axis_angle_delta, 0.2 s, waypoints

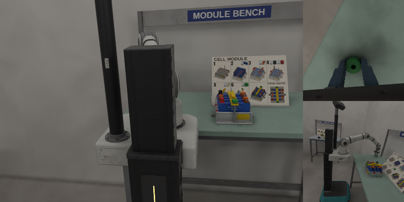R 740 228 17, -1 0 -100, 62 -78 0, 29. Base. Camera -898 -154 532, 93 20 -31, 19 -98 -6

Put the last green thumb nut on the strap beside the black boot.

position: -0.1 -0.4 2.3; rotation: 0.02 -0.07 1.00 0.7; gripper: 0.1
base: 0.0 0.0 0.0
